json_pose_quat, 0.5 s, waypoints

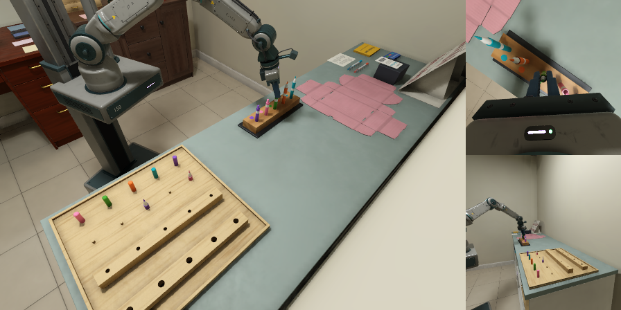R 722 266 116, 32 13 -94, 37 -93 0, 12. Camera 942 -566 657, -30 61 -73, 89 46 2
{"arm": {"position": [0.722, 0.266, 0.116], "rotation": [0.033, -0.967, -0.185, -0.170], "gripper": 0.012}}

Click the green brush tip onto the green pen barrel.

{"arm": {"position": [0.722, 0.266, 0.115], "gripper": 0.028}}
